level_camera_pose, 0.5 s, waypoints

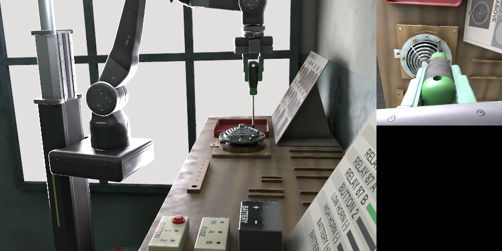R 192 160 1278, 0 100 0, 100 0 -4, 31. Base. Camera 378, -1 23 97, 100 4 0
R548540570500600500600500496031 B500500500

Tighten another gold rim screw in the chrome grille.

R548540570500600500599500489021
